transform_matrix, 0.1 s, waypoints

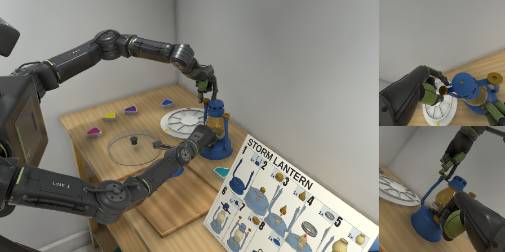R 617 219 68, 42 56 -72, 43 57 70, 0, tips 21 44 81, 17 48 125, 6 44 74, -10 40 66, -22 38 60. L 623 315 184, 0 0 -100, -72 -69 0, 3, tips -1 -33 124, 31 -59 125, 7 -44 70, -10 -42 61, -22 -41 55. Base. Camera 482 -962 870, 5 85 -53, 100 -7 -2
right matrix: -0.800 0.431 0.417 0.617 0.600 0.571 0.561 0.219 0.003 0.699 -0.715 0.068; gripper: 0.000; thumb: 0.021 0.044 0.081; index: 0.017 0.048 0.125; middle: 0.006 0.044 0.074; ring: -0.010 0.040 0.066; little: -0.022 0.038 0.060
left matrix: 0.693 -0.721 0.000 0.623 -0.721 -0.693 -0.002 0.315 0.001 0.001 -1.000 0.184; gripper: 0.003; thumb: -0.001 -0.033 0.124; index: 0.031 -0.059 0.125; middle: 0.007 -0.044 0.070; ring: -0.010 -0.042 0.061; little: -0.022 -0.041 0.055
base: 0.000 0.000 0.000

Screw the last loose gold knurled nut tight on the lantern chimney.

right matrix: -0.793 0.443 0.417 0.618 0.609 0.582 0.539 0.216 -0.003 0.682 -0.731 0.052; index: 0.021 0.033 0.119; ring: -0.010 0.040 0.067; little: -0.022 0.039 0.060
left matrix: 0.690 -0.724 -0.002 0.625 -0.724 -0.690 0.002 0.315 -0.003 0.001 -1.000 0.184; gripper: 0.008; thumb: 0.002 -0.030 0.123; index: 0.028 -0.064 0.125; little: -0.021 -0.041 0.055
